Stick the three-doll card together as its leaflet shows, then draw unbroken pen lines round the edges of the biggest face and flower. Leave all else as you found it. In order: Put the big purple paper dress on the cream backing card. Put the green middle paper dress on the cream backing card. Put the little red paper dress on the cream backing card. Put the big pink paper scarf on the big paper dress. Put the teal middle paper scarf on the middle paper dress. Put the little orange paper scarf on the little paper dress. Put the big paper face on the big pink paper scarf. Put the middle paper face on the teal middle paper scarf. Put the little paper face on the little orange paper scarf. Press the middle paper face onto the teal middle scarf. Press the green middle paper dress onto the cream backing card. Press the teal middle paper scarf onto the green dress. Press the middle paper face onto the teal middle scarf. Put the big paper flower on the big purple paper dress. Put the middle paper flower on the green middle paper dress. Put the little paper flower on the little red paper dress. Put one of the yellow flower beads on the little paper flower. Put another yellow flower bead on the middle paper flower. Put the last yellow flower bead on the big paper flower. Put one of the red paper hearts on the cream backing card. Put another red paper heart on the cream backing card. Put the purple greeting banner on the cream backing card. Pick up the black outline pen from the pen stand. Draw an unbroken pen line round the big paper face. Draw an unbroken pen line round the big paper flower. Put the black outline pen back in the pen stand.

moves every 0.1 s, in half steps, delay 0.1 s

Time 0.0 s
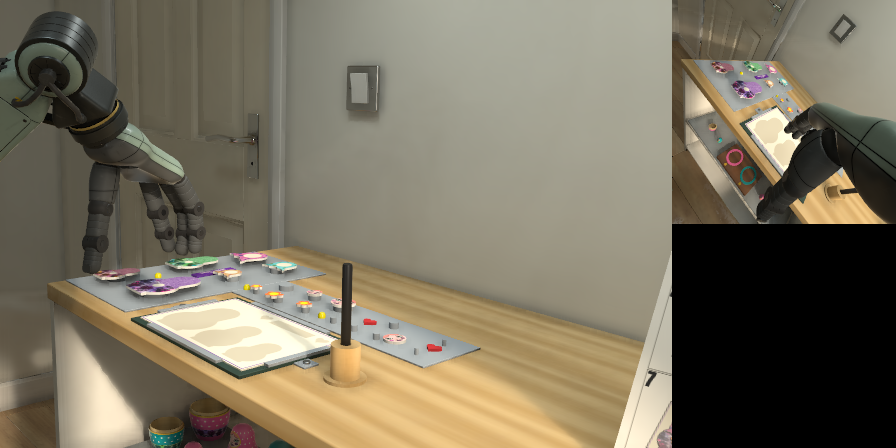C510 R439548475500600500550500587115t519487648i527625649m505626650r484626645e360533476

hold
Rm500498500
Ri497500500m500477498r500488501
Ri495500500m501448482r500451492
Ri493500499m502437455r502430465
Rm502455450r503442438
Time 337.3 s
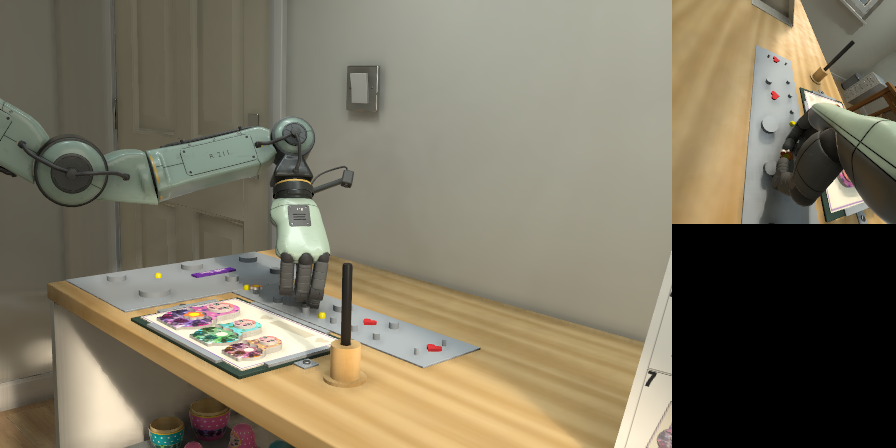C510 R490581535497599516518516403003t522540628i524571630m508553589r487549580e402530523

R498504495502502501500
Ri498506503
hold
Ri498506502
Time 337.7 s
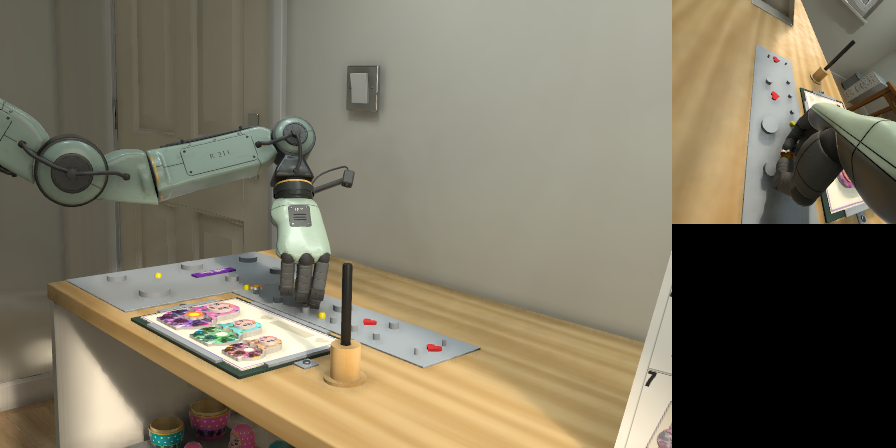C510 R490581535497599516518517403003t522540628i524571631m508553590r487549580e403529523

Ri498506502
Ri498507502
R496502494
R497502492
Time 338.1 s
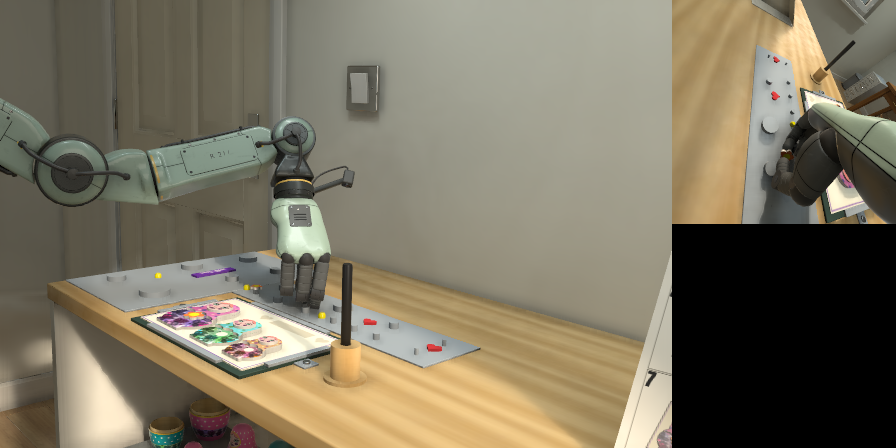C510 R490581535497599516518517403003t522540628i524572631m508553590r487549580e403529523

R498502490
R497500488
R497500488i498507501
R498500490
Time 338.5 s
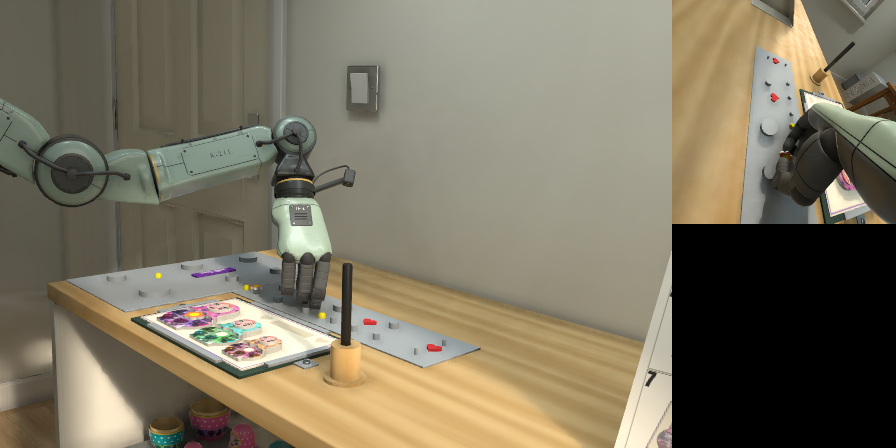C510 R490580533496599516518517403005t522540628i523576631m508553590r487549580e403530522

R498498495
R498496495i499501501
R498494495
R498492495i500499500
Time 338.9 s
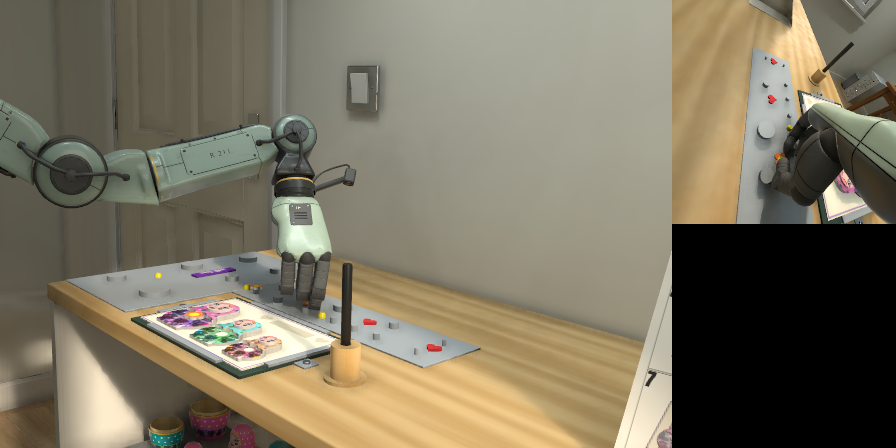C510 R490579532496599517517517403006t522539628i523578632m508553590r487549580e403530522

R499490497i500498499
R502490501i501496499
R502494501
hold
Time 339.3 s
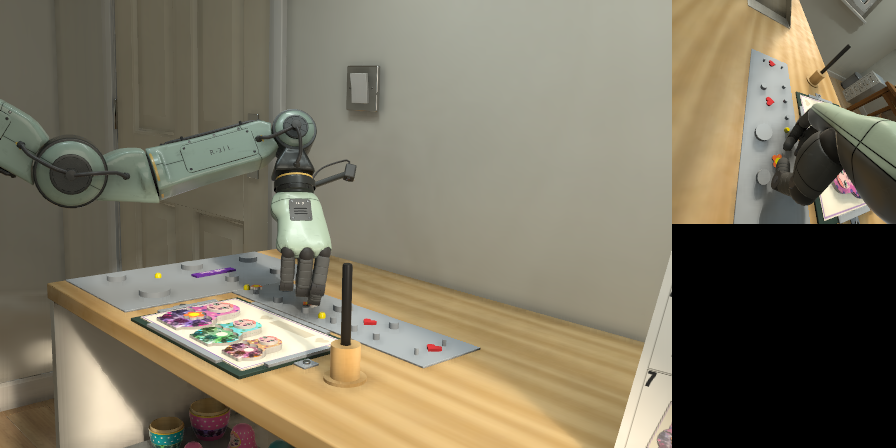C510 R490578532496599517517517403005t522540628i524575631m508553590r487549580e403530522

hold
R500498500500496500500t500497500i499502499
R500498500498494499500t500496500i499504499
R499500502496490498500t500496500
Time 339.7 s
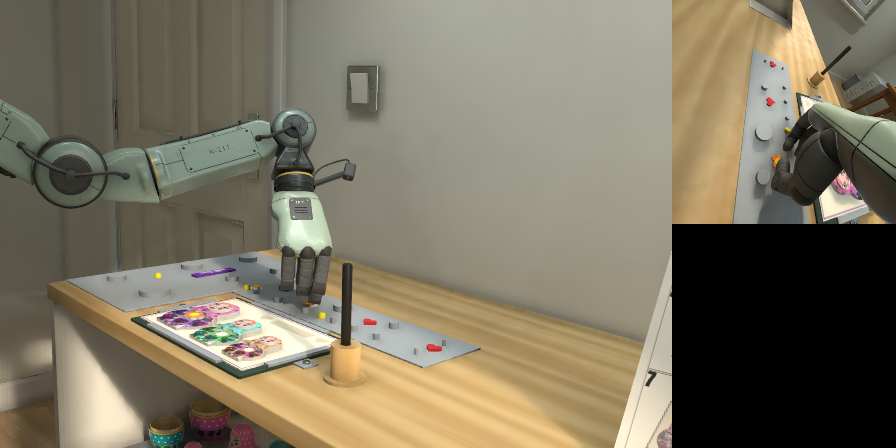C510 R490577532496599516519517403008t522537628i524576630m508553590r487549580e403530522

R499502502496484498500i500502500
R499500502496480498500
R499498502495476496500
R499498502494472495500
